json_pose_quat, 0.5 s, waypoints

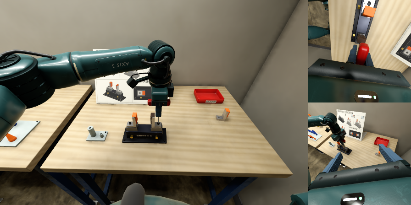R 263 -337 382, 82 36 -45, 45 -89 10, 110. L 451 -72 150, 1 0 -100, 99 -15 1, 17. Base. Head -8 39. Camera 114 -11 469, 77 -10 -63, -13 -99 0
{"right": {"position": [0.263, -0.337, 0.382], "rotation": [0.080, -0.821, -0.221, -0.520], "gripper": 0.110}, "left": {"position": [0.451, -0.072, 0.150], "rotation": [0.002, 0.757, 0.653, 0.005], "gripper": 0.017}, "base": [0.000, 0.000, 0.000], "head": [-0.132, 0.681]}

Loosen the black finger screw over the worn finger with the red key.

{"left": {"position": [0.452, -0.072, 0.158], "rotation": [0.000, 0.947, 0.321, 0.002], "gripper": 0.000}, "head": [-0.134, 0.679]}
